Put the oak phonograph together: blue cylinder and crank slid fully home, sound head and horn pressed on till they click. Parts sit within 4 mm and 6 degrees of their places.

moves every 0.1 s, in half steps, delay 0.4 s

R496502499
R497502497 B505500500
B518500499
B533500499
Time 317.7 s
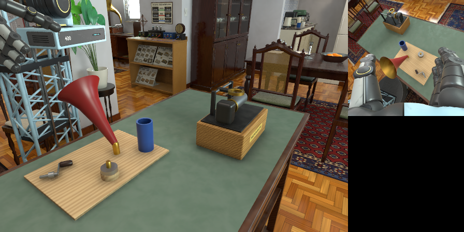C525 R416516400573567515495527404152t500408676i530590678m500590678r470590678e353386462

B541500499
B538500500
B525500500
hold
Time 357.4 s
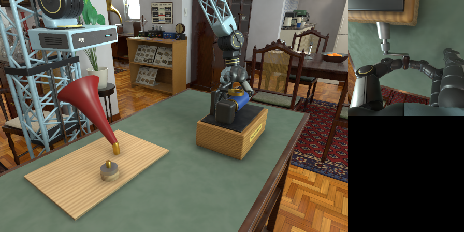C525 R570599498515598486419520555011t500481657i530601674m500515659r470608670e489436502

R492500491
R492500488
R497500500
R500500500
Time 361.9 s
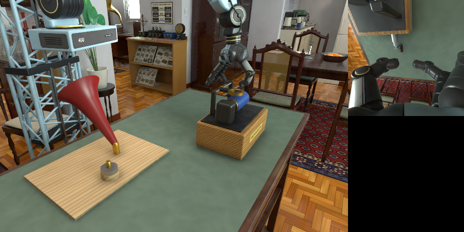C525 R566574494511599493427513567032t500471658i530624657m500527660r470625657e477420492

R494464449523532507500
R494468447523532507500
R494466447523532507500
R493466448523530507500
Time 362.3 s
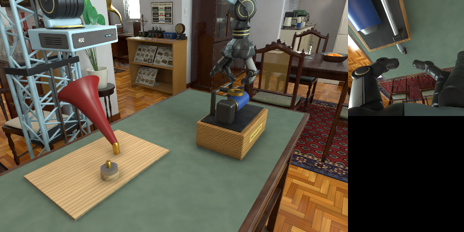C525 R565567483506600507444497583032t500471658i530624657m500526660r470625657e470421476

R494466449524530506500
R493468448524532506500
R493466448523532507500
R492466449523530507500
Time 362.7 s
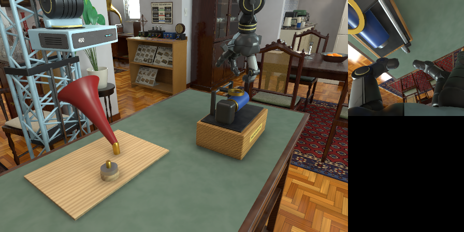C525 R565560473504598522465481592032t500471658i530624657m500526660r470625657e465423464

R494466449523530507500
R494468449523532507500
R493468451523532507500
R493468451524532506500
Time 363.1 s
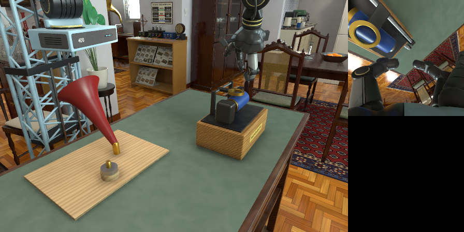C525 R564553463506593536487465593032t500471658i530624657m500526660r470625657e459426454

R491466449523530504500
R491468449522530506500
R490468451523532507500
R486474455524532506500
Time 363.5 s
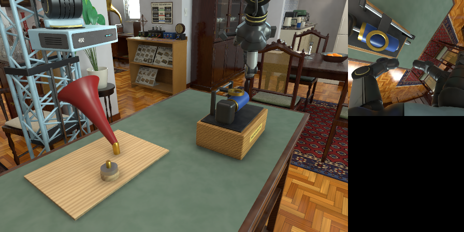C525 R564546454510588547508452588032t500471658i530624657m500526660r470625657e454428446

R482478454523532504500
R475484456522532506500
R469488459523532507500
R464496462523532507500
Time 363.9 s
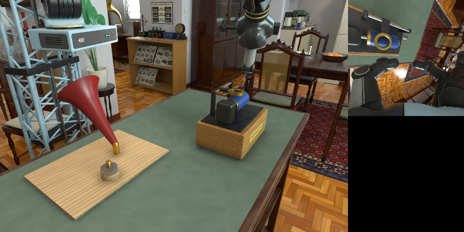C525 R562539443519579558531439573032t500471658i530624657m500526660r470625657e448431439

R458502460522532506500
R453510463522532506500
R447514466523532504500e467520471
R440520468522532506500e463518470
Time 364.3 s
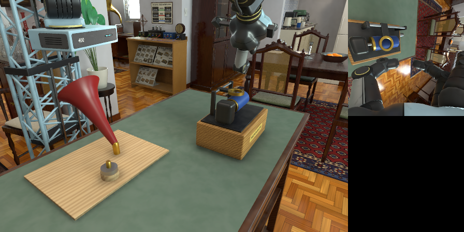C525 R558535435530571564549431553032t500471658i530624657m500526660r470625657e440432433

R437526468520532505500e459520468
R430532470520532505500
R426538472522532506500
R423538475522532506500
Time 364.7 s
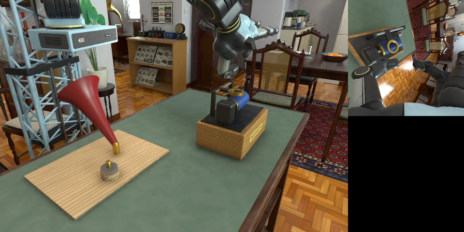C525 R549537428542562566562427529032t500471658i530624657m500526660r470625657e429432426

R423538475520534507500
R423538475519534506500
R424540475519532506500
R423540475522532506500
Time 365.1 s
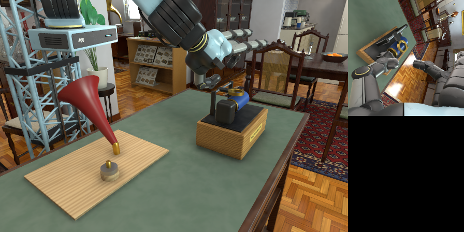C525 R536544421554555563569428503032t500471658i530624657m500526660r470625657e416432420

R425540476522532506500
R425540476522532506500
R425540476519532506500
R423540475520532507500
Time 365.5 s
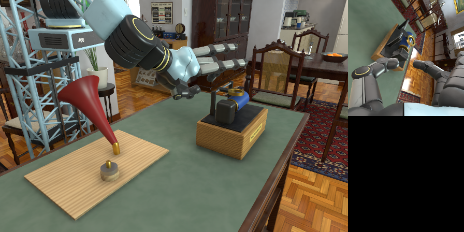C525 R521551416566549556570432477032t500471658i530624657m500526660r470625657e400434415

R423538475520532507500
R425538476520532507500e451528489
R424540477519534506500e453528490
R424540477519534506500e449528492
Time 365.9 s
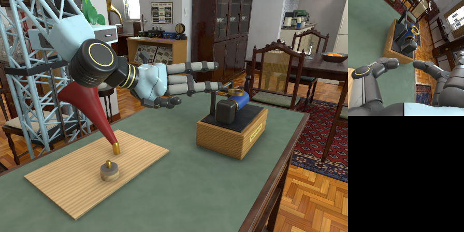C525 R506559411576545547564441452032t500471658i530624657m500526660r470625657e385438411

R425538476519532506500
R426538474522532506500
R426540477522532506500
R425540476520534507500
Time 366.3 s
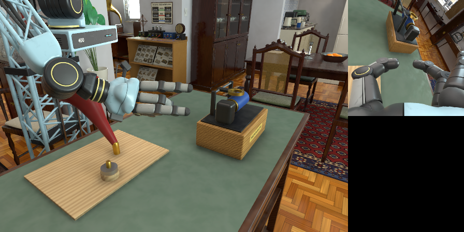C525 R491567406584543534553452430032t500471658i530624657m500526660r470625657e370442409

R425538479519534506500
R426538477519532506500
R426538477520532507500
R426538474520532507500
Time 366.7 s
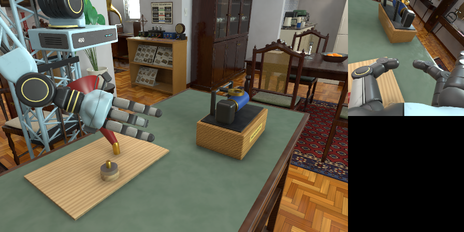C525 R477574400588543520536466413032t500471658i530624657m500526660r470625657e355447409

R428538476520534507500
R428538476519532506500
R429536477519532506500e469520507
R441532482516526506500e494504500
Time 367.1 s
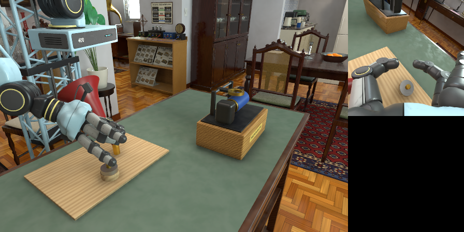C525 R462582395589545506516481403032t500471658i530624657m500526660r470625657e341452411

R455524487512520505500e519494493
R474514490506512503500e524494492
R484508494504508501500
R491504498
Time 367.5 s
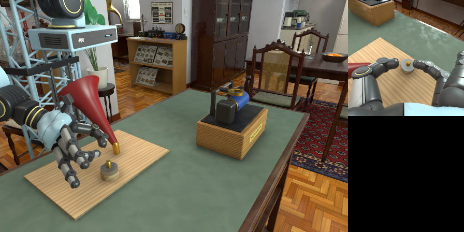C525 R448589390587549492493495400032t500471658i530624657m500526660r470625657e329456414

hold
hold
hold
hold
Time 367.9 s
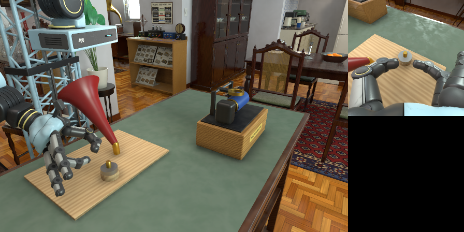C525 R443592388585551488485500401032t500471658i530624657m500526660r470625657e330455415

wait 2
R517510499
R533520500
R541526499
R535524497
R531520495
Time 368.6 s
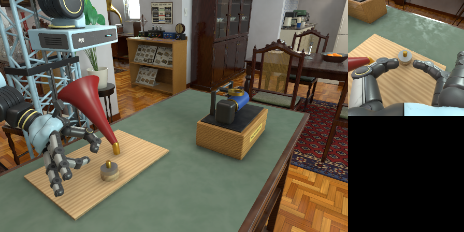C525 R443592388585551487485500401032t500471658i530624657m500526660r470625657e330455415

R527520497
R515512498
hold
hold
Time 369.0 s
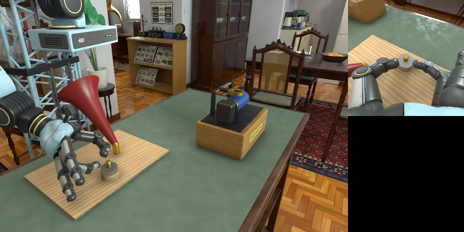C525 R451596388585551488486500401032t500471658i530624657m500526660r470625657e333460412

hold
R499502499t500501500m500498500
Rt500505500m500495500
R500502500
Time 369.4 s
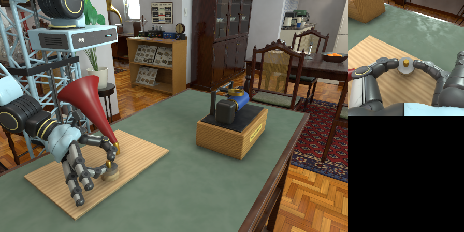C525 R455599387585551488486500401032t500471658i530624657m500526660r470625657e336464410

Rm500495500
Rt500503499m500495500
Rt500503499m500495500
Rt500503499m500495500
Rt500503500m500495500
